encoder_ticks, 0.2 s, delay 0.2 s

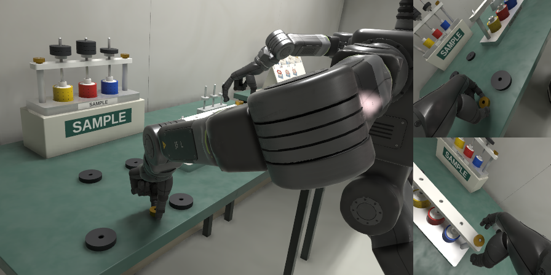R joints 93 47 -91 119 59 -70 63, 468 -126 1000, 0 0 -100, 97 26 0, 70, tips 15 7 124, 24 92 126, 6 92 125, -10 40 66, -21 39 59. L joints 92 99 -117 121 82 -31 -9, 328 391 867, 0 0 -100, -87 49 0, 12, tips 14 -28 124, 15 -65 126, 7 -45 63, -10 -43 56, -22 -42 51. Torso joints 312. Base. Camera -119 847 1272, 55 -76 -35, -79 -61 9
3109,2584,1009,3397,2716,1252,2762,70,15,7,124,24,92,126,6,92,125,-10,40,66,-21,39,59,3097,3178,718,3419,2977,1696,1944,12,14,-28,124,15,-65,126,7,-45,63,-10,-43,56,-22,-42,51,312,0,0,2048

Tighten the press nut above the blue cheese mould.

3105,2584,1007,3399,2710,1253,2764,43,15,18,124,24,76,125,7,76,125,-10,40,66,-21,39,59,3097,3178,718,3420,2977,1696,1944,0,16,-40,121,17,-52,122,7,-45,63,-11,-43,55,-21,-41,51,312,0,0,2048
